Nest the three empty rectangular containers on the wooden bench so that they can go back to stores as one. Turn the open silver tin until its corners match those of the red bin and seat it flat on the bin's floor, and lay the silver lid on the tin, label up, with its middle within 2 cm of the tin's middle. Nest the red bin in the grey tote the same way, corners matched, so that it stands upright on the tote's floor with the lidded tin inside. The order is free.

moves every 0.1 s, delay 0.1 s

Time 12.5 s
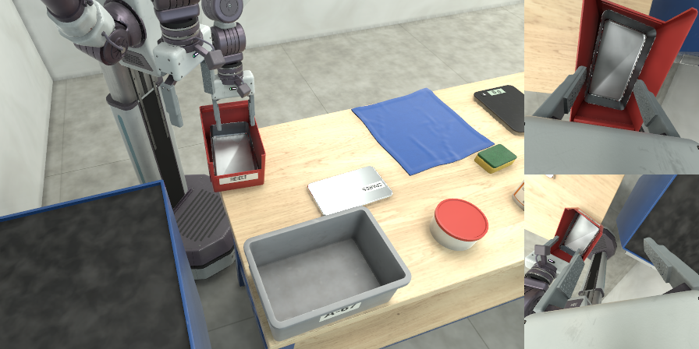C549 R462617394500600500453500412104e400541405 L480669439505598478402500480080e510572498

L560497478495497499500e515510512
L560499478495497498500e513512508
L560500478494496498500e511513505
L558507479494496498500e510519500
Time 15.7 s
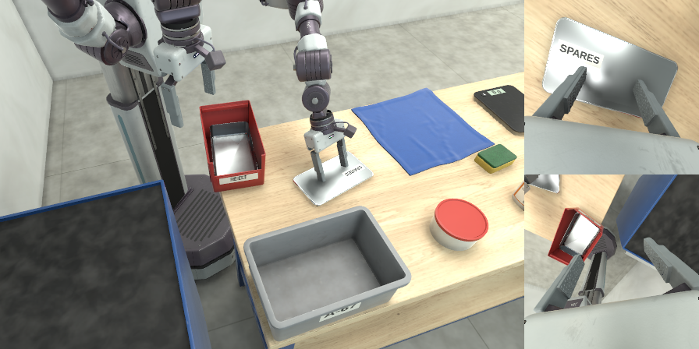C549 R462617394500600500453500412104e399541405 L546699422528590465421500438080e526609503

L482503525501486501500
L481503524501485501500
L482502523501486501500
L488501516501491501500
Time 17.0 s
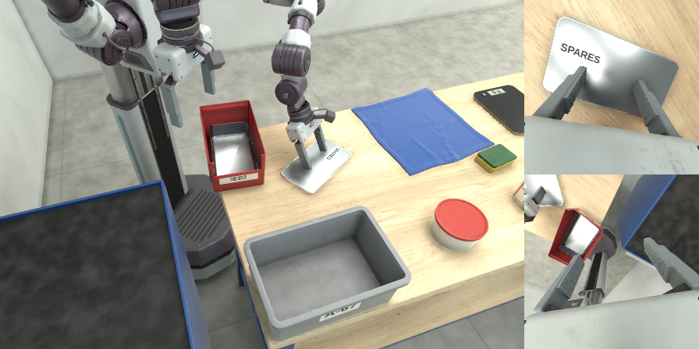C549 R462616394501600500452501412104e399541405 L537699434535590475441500419080e527607505

R489493487502507494500e482504494
R487493483503509493500e477506494
R484492481504511492500e473509492
R482493478506513490500e468515489
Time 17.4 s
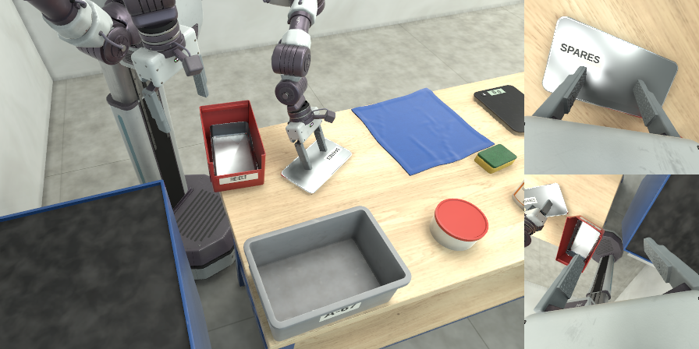C549 R458614387509599504443509418104e391543403 L537699434535590475441500419080e526607504

R480495476507514489500e464519488
R477499474509514488500e462525487
R476503474510514487500e461530485
R478507475512514486500e462536484
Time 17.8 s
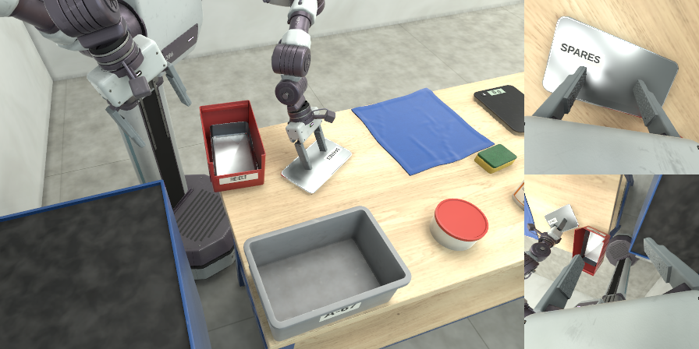C549 R449613377527596512432528432104e375551398 L537699434535590475441500419080e527607505

R480513477514514486500e464542483
R484519480515513486500e470548481
R491524484516511486500e475553480
R499528488518509486500e483557479
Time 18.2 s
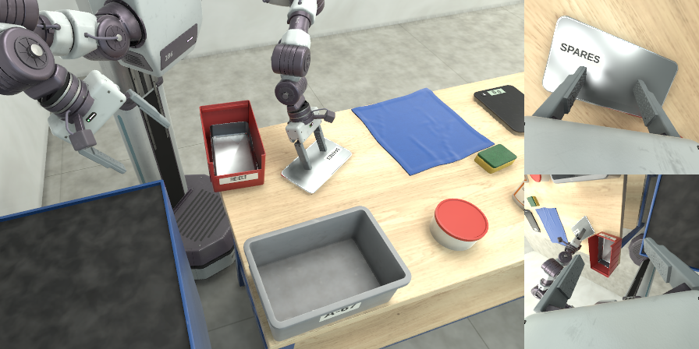C549 R442619367549584523429554454104e359568392 L537699434535590475441500419080e527607505

R507532493519506487500
R517534499519503488500
R528534506519501490500
R538532513518498491500e523556476
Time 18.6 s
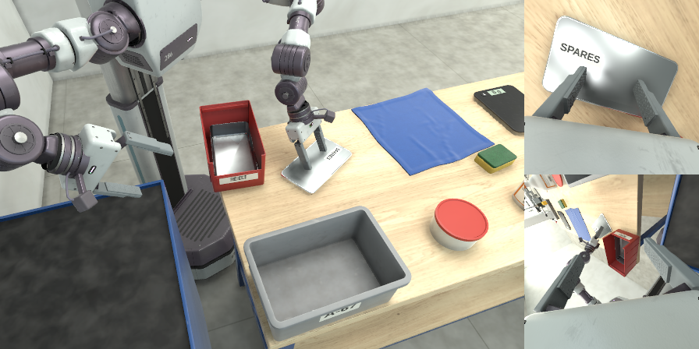C549 R446632364566565539439576477104e355592383 L537699434535590475441500419080e527607505

R545528520517495492500e535552478
R553522527515492493500e545546479
R557517532513491495500e552538481
R561509538509489497500e561528483
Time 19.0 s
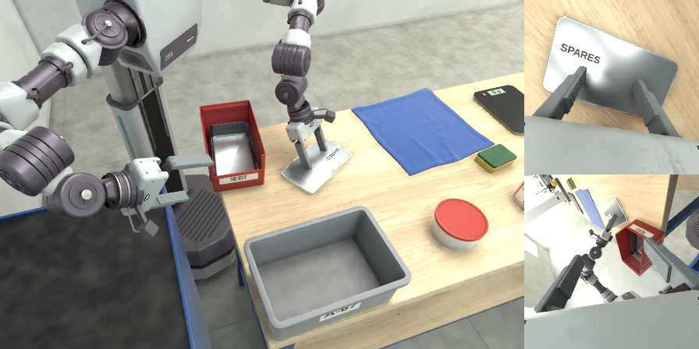C549 R465643372568546558449585492104e367613374 L537699434535590475441500419080e527607505

R559505542507488499500e564518487
R556500544505487501500e566505491
R551498545503488504500e564495495
R545496544500489506500e562488500
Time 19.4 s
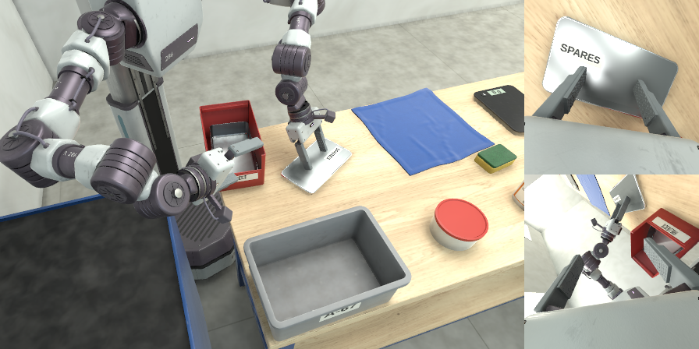C549 R490646387556539573450586492104e392620369 L537699434535590475441500419080e527607505

R540494542497490507500e560481504
R535493539494491507500e556475507
R530491535492492507500e551471510
R526491530491493507500e547468514
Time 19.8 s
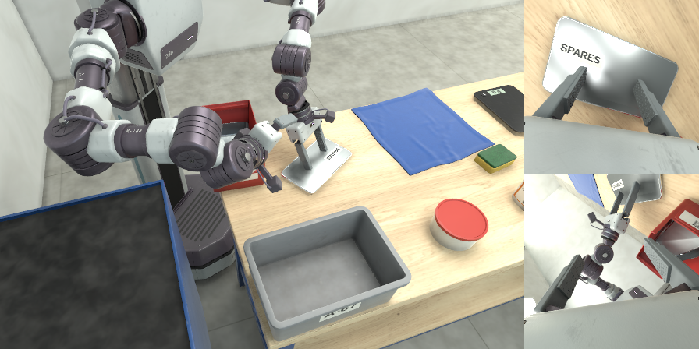C549 R507643403541548578444580480104e415613369 L537699434535590475441500419080e527607504

R522491525490494507500e541467514
R518489521490496506500e535466517
R515490517490497505500e530469517
R511491513490498504500e526472517
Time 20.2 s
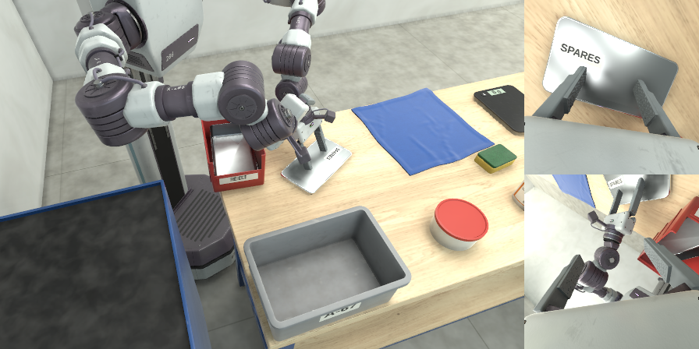C549 R516640412529561574439571466104e431600375 L537699434535590475441500419080e527607505

R509492510491499503500e520476515
R507493507492499502500e515479513
R505494505493499501500
R503495504495500501500
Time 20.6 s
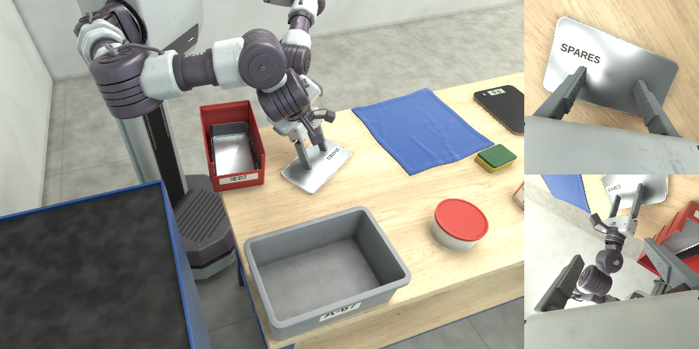C549 R520637415525571566437564456104e438590380 L537699434535590475441500419080e527607504

R501497503
R500499503
hold
hold
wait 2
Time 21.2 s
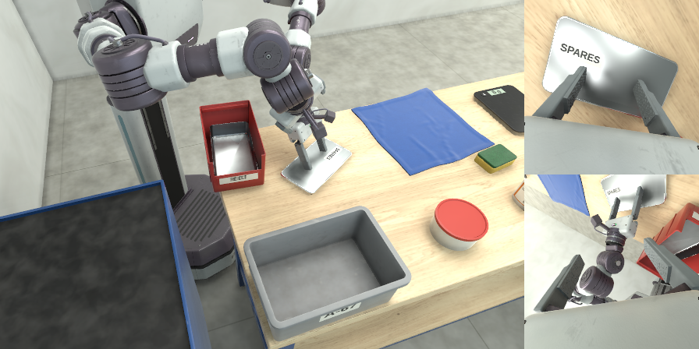C549 R521636416525573564436562454104e440587382 L537699434535590475441500419080e527607504

R498498504
hold
hold
R499500503
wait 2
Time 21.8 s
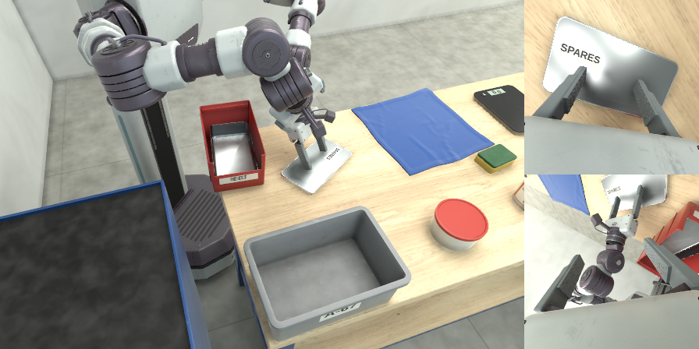C549 R520636416525573564436562454104e440587381 L537699434535590475441500419080e527607504

L499492502
L499483502
L499470501
L499460502e498474503
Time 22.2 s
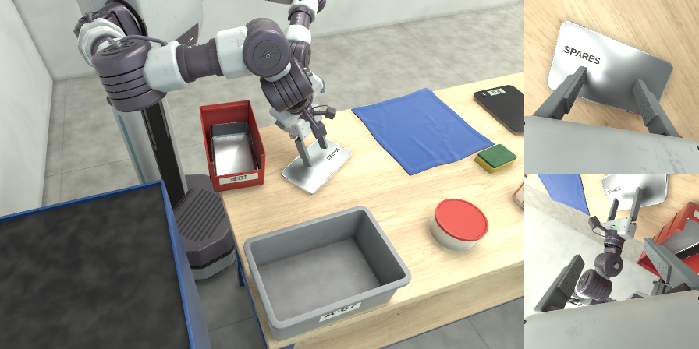C549 R520636416525573564436562454104e440588381 L537694434535590475441500419080e527605505

L500453501e496466504
L500452502
R499499502 L499452501
L499456501
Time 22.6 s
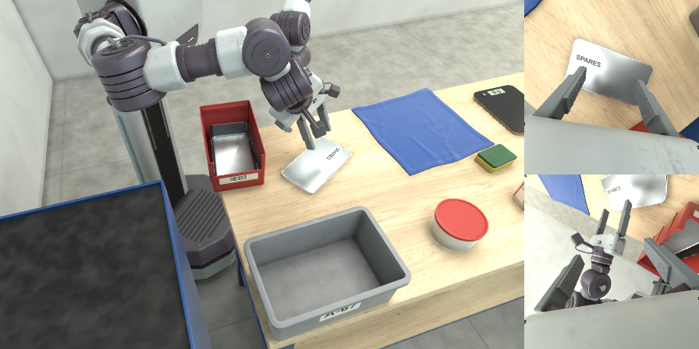C549 R520636416525573564436562454104e440588381 L537676434535590474441500419080e525593507

L499471502
hold
hold
L500500501
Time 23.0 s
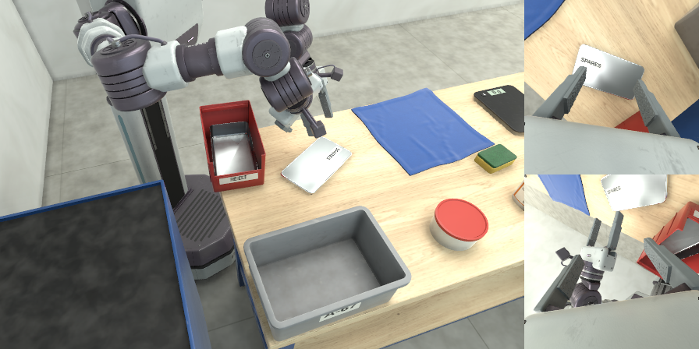C549 R520636416525573564436562454104e440588381 L537666435535590475441500419080e524585508

hold
hold
R498498502e504499504 Le499502500
Re505500506 L499498502
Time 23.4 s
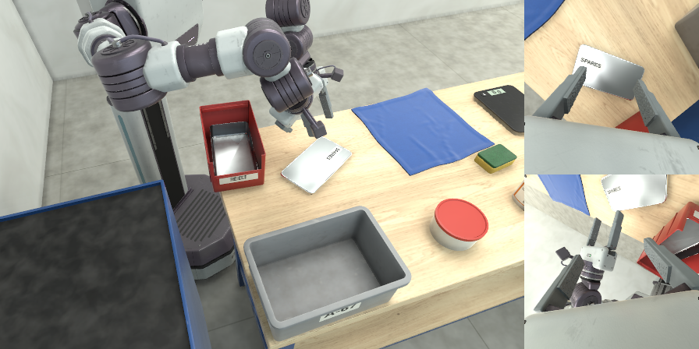C549 R520636416525573564436562454104e440588381 L537666434535590475441500419080e524586508

Re505502506 Le498506500
Re506505508 L500498501e497508501
Re507507510 Le496511501
Re507505511 Le496510501
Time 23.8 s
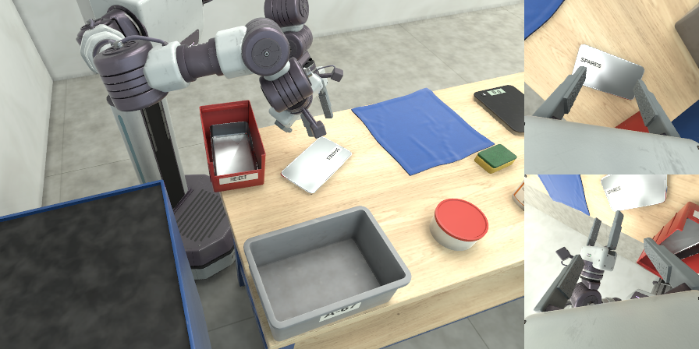C549 R520636416525573564436562454104e440589383 L537667434535590475441500419080e523587509

Re508504510 Le496509501
R499500503e507502509 L499500502e497507500
Re506501506 Le498505499
hold
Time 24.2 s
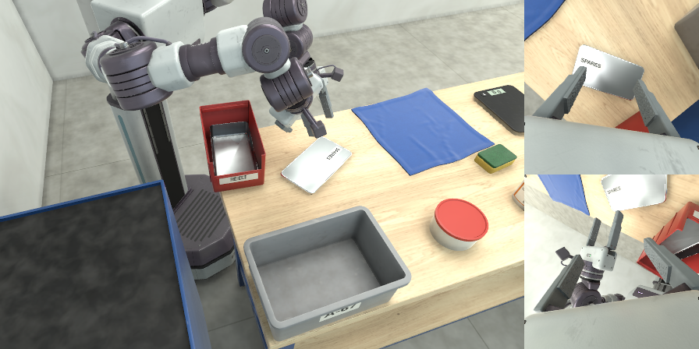C549 R520636416524573564436562454104e441591386 L537666434535590475441500419080e522590510

hold
hold
R499498502 L499498502
R499491502e504491503 L499491502e501494499
R499482503e505482503 L499482501e500485499
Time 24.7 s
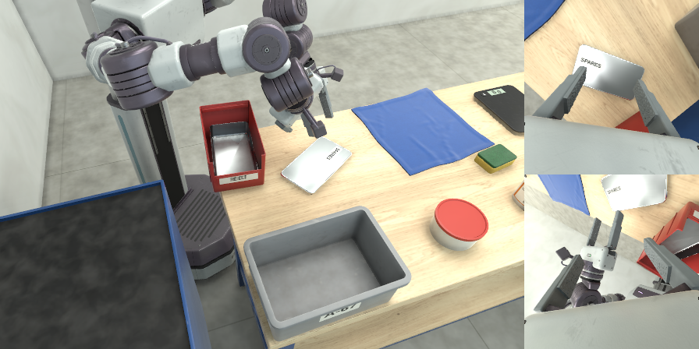C549 R520635416525573564436562454104e441591386 L537666434535590475441500419080e521590510

R498476503e505476504 L499476501e500479499
R498476503e505476504 L499475502e500479499
R499478502e505478503 L499477502e501481499
R499484502e504482501 L500483501e501484498
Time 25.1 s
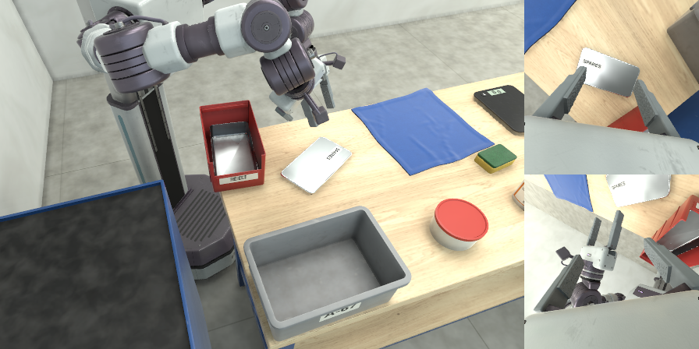C549 R520626416525573564436562454104e441583386 L537657434535590475441500419080e521582510

Re504492500
hold
R499500502
L499499502
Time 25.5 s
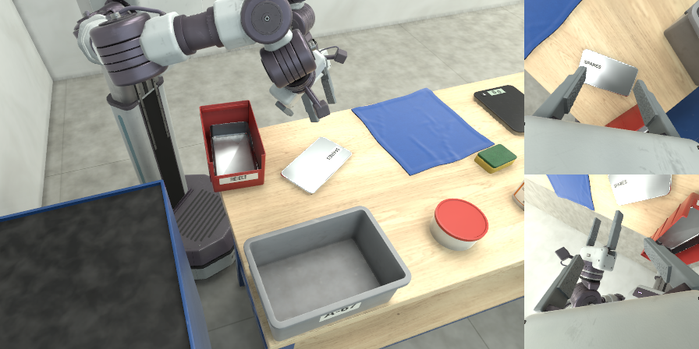C549 R520624416524573564436562454104e441579386 L537654434535590475441500419080e521578509

hold
hold
R499503503e505502504 L499502502e501506499
R499510502e505509504 L500510502e501513499
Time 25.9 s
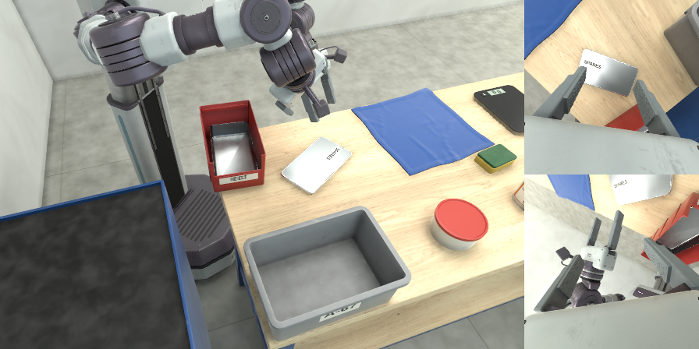C549 R520623416525573564436562454104e441579386 L537654434535590475441500419080e521578510

R499519502e505518504 L500519502e501521499
R499524502e505523503 L500524501e500525499
R499524502e505524503 L499523501e500526499
R499519502e505520504 L499519501e500523499
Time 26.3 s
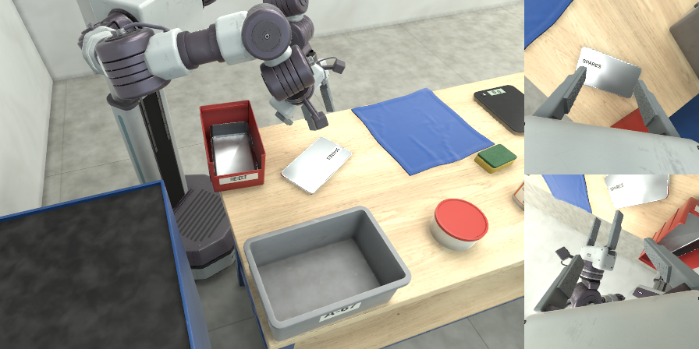C549 R520632416524573564436562454104e441585386 L537662434535590475441500419080e522584510

R499511503e504512504 L499511502e501515499
hold
hold
hold
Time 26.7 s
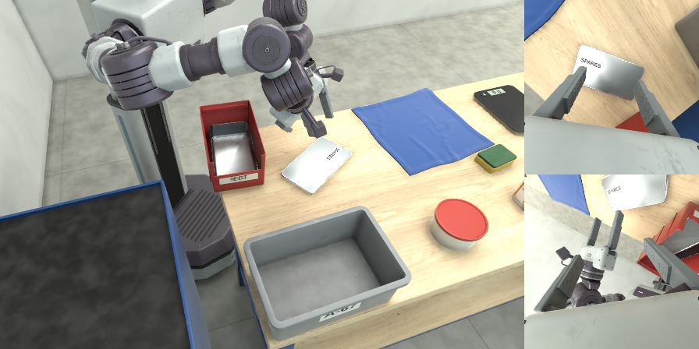C549 R520636416525573564436562454104e441591386 L537666434535590475441500419080e521590510

hold
hold
R499508502498499501460 L501504504501514501460
R499516503497499502460e507499504 L503508507502527503460
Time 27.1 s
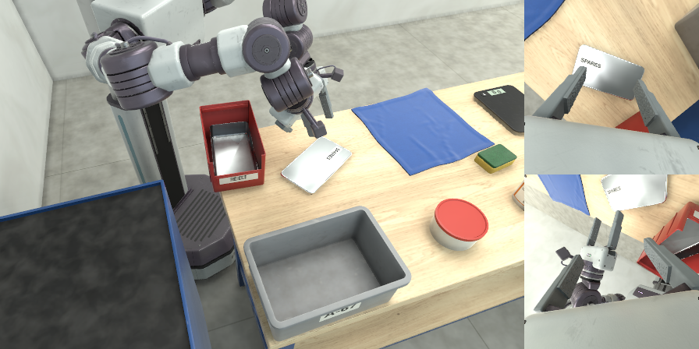C549 R520636416524573564436562454104e441591386 L537667434535590474440500420080e522590510

R501520504496498503460 L506510510503534503460
R501520503496498503460 L507509511503535503462
R500520502496499503466 L505509510504535502500e509507517
R499520501496499503500 L504509510505535502500e506506511
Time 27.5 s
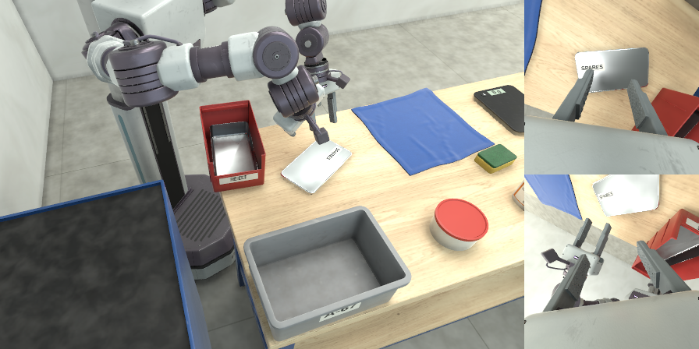C549 R521644417520577561435556449076e444591387 L539671438517593466410500455053e528594520

R499519501496499503500 L504509509505536501500e503504504
R499519501496499503500 L505509511504535501500e501503499
R500520502496499503500 L506509512504535500500
R500519502496498503500 L507509513505535499500
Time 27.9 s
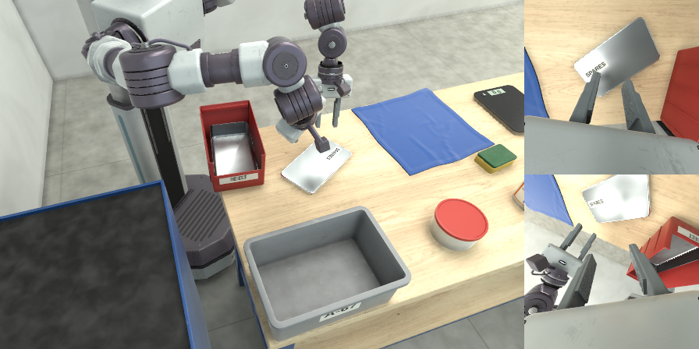C549 R521653416515581557433551446056e447593388 L542675441499595469400500504036e530595523

R500519502496498503500 L507510513505535498500
R499519501497499503500 L507509513505535498500
R499520501497499503500 L507509513504535497500
R500520501496499503500 L507509513504535497500
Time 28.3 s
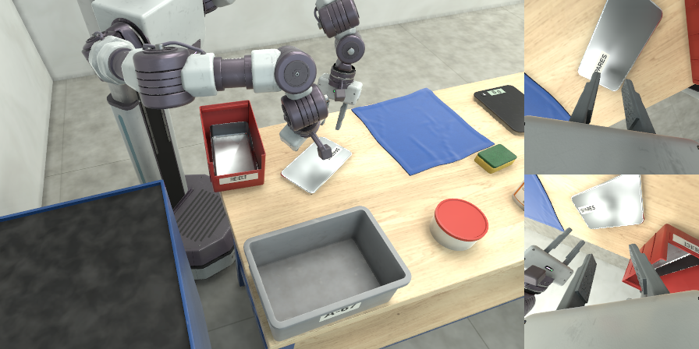C549 R522661417510584553432545442056e451595390 L545679446488597479414500551036e528595518

R500519502496498503500 L508510514504535496500
R500519503496498503500 L509509514503535496500
R499519502496499503500 L509509514502535495500e492506479
R500519502496499502500 L510509513502535495500e494511481
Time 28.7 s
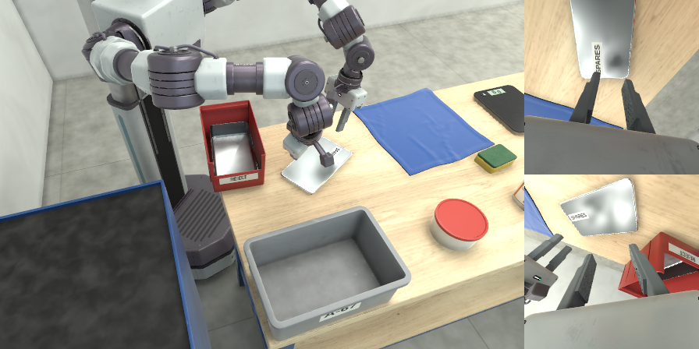C549 R522669417505587549432539438056e456598393 L549683451485598491449500586036e524594511

R500519501496499502500 L510510513502535495500e496514483
R500519501496498503500 L510509513501535495500e498514486
R500519501496498503500 L510510513501535495500e499513490
R500519502496499503500 L510510513500535494500e502512496
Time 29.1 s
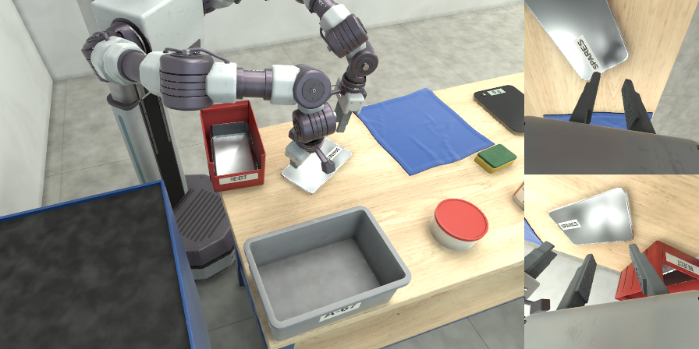C549 R523677416501590545432533435056e460600395 L553687455489599499496501600036e522597506

R499519502496499503500 L510509512499535495500e504510501
R499519502496499503500 L510509511499535495500e505509504
R500519502496498502500 L511509511498535495500e506507506
R500518502496498502500 L509509510498532495500e507507509
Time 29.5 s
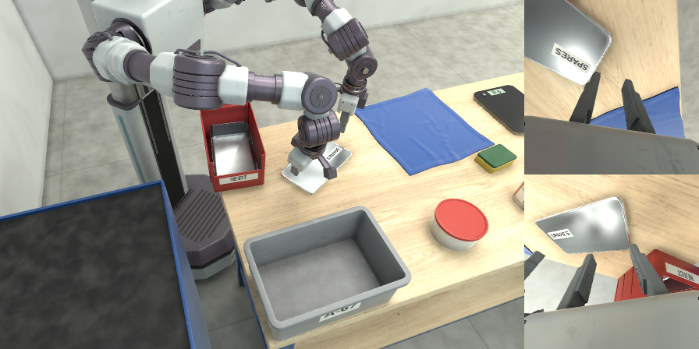C549 R523685416496592540432527432056e464603399 L558691459497600501544500590036e524600507

R499511501 L506505507498521497500
L501502503499509499500
L499499501
hold
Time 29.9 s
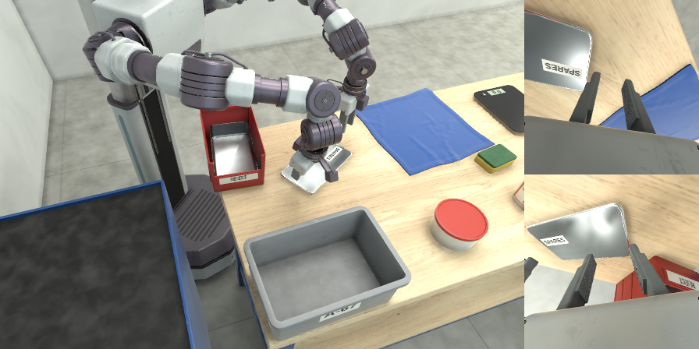C549 R524689417494593537432524430056e467606401 L561693461500600500565500576036e526601511

hold
hold
hold
L499500502
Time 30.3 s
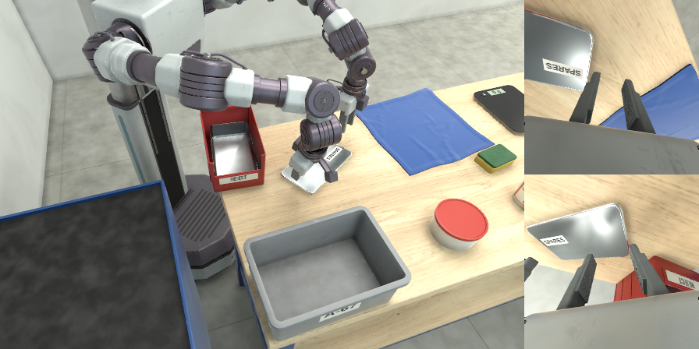C549 R523689416494593537432524430056e467606401 L561693461500600500565500576036e526601511

L498500502
hold
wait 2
R498512501500501501500 L499510500
R497523501 L499521499e502524490
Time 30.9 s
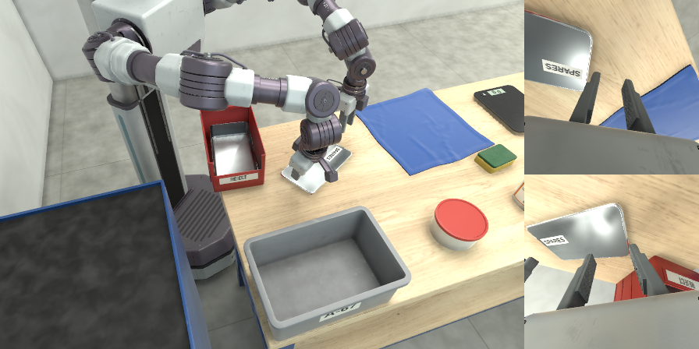C549 R523689417494593537432524430056e467606401 L561693461500600500565500576036e527601511

R497527501500501500500 L499526499
R499520500 L500521500500501500500
R498513501 L498513501
R498507503 L497507501
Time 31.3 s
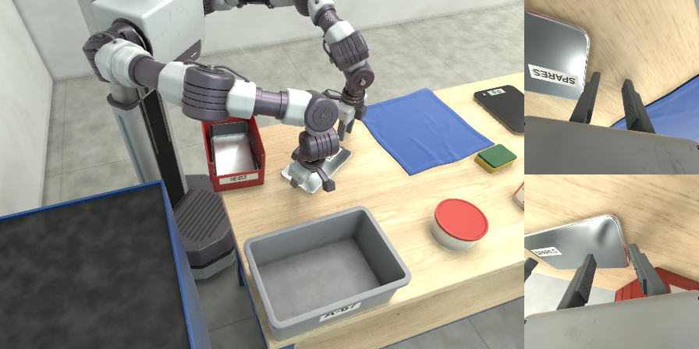C549 R523698416494593537431523431056e467612400 L561702461499600500565500576036e528608510

R500503505 L496502499
R502501506 L495501497
R503499506 L495500496
R502499505 L495500497
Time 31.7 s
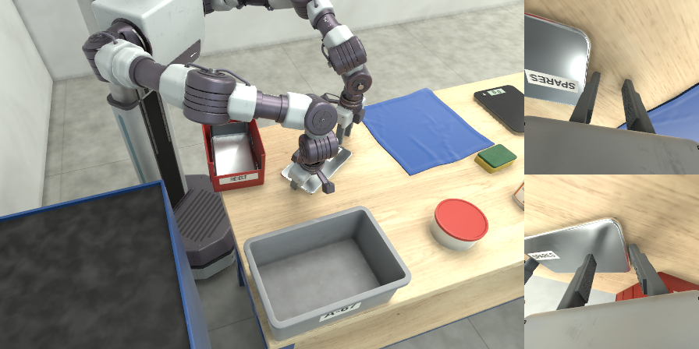C549 R524700417494593537431524431056e468614401 L560704460500600500565500576036e528610509

R501499504 L495499498
R501499504 L495498499
R501495504 L496495498
R500491504 L497490498
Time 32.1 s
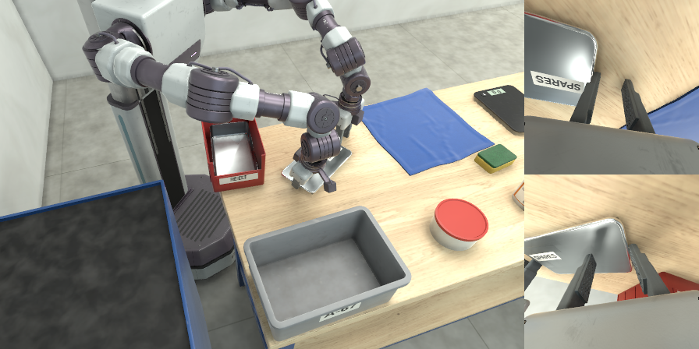C549 R525700418494593537431523431056e469614402 L559704459500600500565500576036e527610508

R500483504 L496483498
R500479504 L495479499
R500483505 L496484499
hold
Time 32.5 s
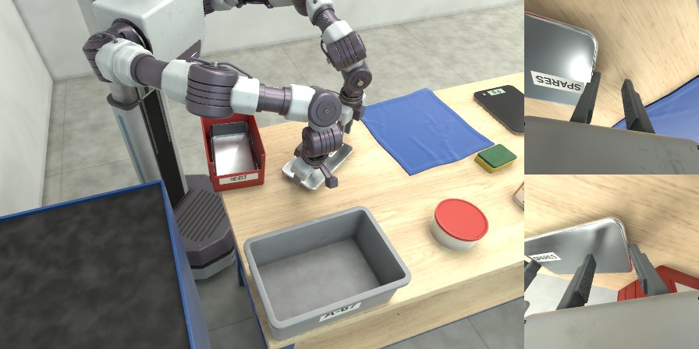C549 R525695418494593536431522431057e469610402 L559699459500600500565499576036e527606508

hold
hold
L496499498
hold
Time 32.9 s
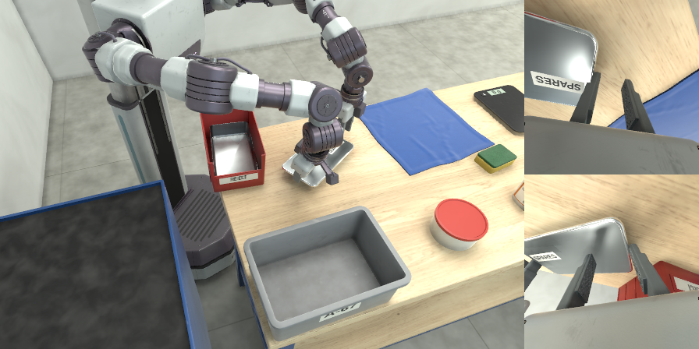C549 R525693418494593536431522431057e469609403 L559697459500600501565499576036e526605508

hold
R497480504501498499500 L491479500499499500500
R495461503501497499500 L487461501499497500500
R493448504501496499500 L484448501499496500500
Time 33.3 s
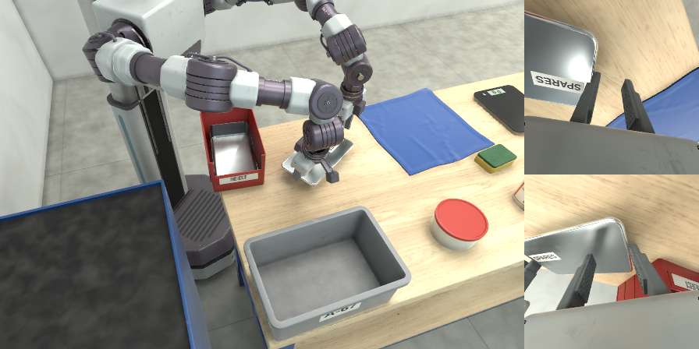C549 R525689418493593536432522430057e469608403 L558693459501600501564499577036e526604509

R491449505501496500500e497464514 L482450502499496501500
R491454504501496500500e496464515 L480454502499496501500e489470504
R489461503501494500500 L476461503499495501500e490471507
R483476502502490499500 L465476505500491501500e494477513
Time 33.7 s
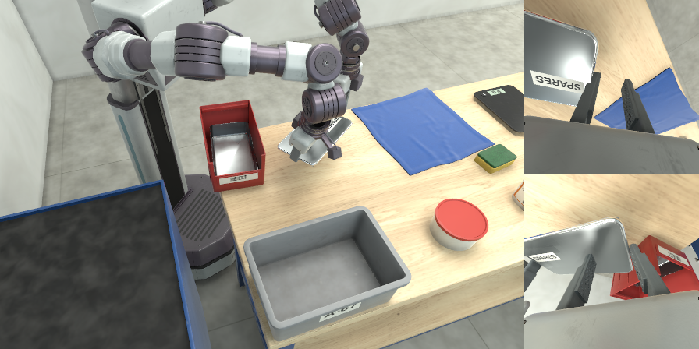C549 R521670418491593535436522426057e466593406 L552674461501600500559499581035e524590514

R477489501502487499500 L454489506499488501500e498482517
R474497501501486500500 L448497507499486502500e501489517
R474498501501486500500 L446498506499486502500e498489513
R474498503501485499500 L446498506499486501500e498491509
